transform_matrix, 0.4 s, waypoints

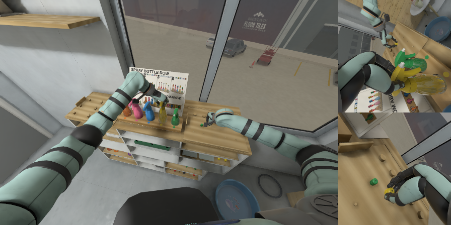R 499 -306 68, 3 -6 -100, 99 -12 4, 9, tips 13 28 104, 20 49 105, 5 50 105. L 565 -19 194, 33 -9 -94, 27 96 0, 8, tips 12 -27 104, 17 -48 105, 1 -49 105. Base. Head -6 45. Camera 95 -10 633, 68 -7 -73, -10 -99 0
right matrix: 0.120 0.992 0.030 0.499 0.991 -0.118 -0.058 -0.306 -0.054 0.036 -0.998 0.068; gripper: 0.009; thumb: 0.013 0.028 0.104; index: 0.020 0.049 0.105; middle: 0.005 0.050 0.105
left matrix: -0.905 0.273 0.326 0.565 0.258 0.962 -0.091 -0.019 -0.339 0.002 -0.941 0.194; gripper: 0.008; thumb: 0.012 -0.027 0.104; index: 0.017 -0.048 0.105; middle: 0.001 -0.049 0.105
base: 0.000 0.000 0.000
head: -0.104 0.783

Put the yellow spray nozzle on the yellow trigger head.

right matrix: 0.021 0.993 0.112 0.423 0.983 0.000 -0.182 -0.252 -0.180 0.114 -0.977 0.100; gripper: 0.000; thumb: 0.014 0.041 0.100; index: 0.019 0.044 0.104; middle: 0.005 0.044 0.103
left matrix: -0.905 0.273 0.328 0.565 0.258 0.962 -0.091 -0.019 -0.340 0.002 -0.940 0.195; gripper: 0.000; thumb: 0.018 -0.063 0.084; index: 0.016 -0.022 0.091; middle: 0.004 -0.035 0.098
head: -0.106 0.784
